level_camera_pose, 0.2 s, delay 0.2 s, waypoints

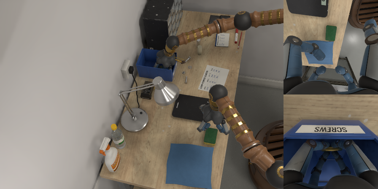R -86 1684 1408, -31 95 9, -84 -23 -50, 22, tips 0 -20 177, 18 -3 176, -3 21 176, -22 4 177. L 175 1504 859, -3 100 1, 82 2 57, 147, tips 0 132 168, 34 0 132, 0 -35 132, -34 0 132. Camera 1710, -10 81 58, 99 13 0
R479921602469595509416477450022t500500500i500500500m500500500r500500500 L544876465497600501582502557147t500500500i500500500m500500500r500500500

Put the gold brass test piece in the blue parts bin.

R479921602469595509416477450024t500498500i501500500m500501500r499500500 L544876465496600502582502557147t500499501
